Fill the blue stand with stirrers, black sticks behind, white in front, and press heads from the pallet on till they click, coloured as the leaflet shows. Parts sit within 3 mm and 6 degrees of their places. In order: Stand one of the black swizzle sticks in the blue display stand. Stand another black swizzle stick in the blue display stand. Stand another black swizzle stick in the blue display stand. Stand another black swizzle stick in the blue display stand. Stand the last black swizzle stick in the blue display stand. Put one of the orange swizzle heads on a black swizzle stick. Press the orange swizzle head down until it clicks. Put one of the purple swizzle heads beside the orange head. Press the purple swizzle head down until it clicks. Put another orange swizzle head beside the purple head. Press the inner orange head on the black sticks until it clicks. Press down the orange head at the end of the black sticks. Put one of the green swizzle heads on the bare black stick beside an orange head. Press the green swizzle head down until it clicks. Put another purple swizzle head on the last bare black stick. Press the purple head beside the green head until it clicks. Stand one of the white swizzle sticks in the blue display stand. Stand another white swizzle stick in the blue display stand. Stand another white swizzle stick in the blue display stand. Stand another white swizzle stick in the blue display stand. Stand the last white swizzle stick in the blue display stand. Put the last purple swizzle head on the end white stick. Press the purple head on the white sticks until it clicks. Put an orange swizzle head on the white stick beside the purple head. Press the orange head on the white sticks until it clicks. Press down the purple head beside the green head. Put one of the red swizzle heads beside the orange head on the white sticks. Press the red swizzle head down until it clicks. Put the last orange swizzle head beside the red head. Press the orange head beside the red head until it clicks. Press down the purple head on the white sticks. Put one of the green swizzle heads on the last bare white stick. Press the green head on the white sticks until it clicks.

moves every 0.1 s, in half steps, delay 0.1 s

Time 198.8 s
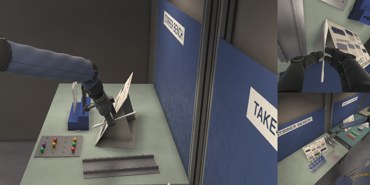C520 R472668628528577558485444581000t500488676i515511678m485511678e396561491

R401482556550550533500e457506466
R402486562552548534500
R404488563553546537500
R405492565553542540500
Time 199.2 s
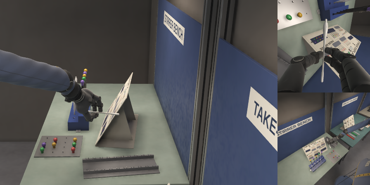C520 R453664640534562571528421555000t500488676i515511678m485511678e389564486

R407494569555538541500
R413496572557534542500
R416498574558532544500e518556524
R422502575558530547500e528568536
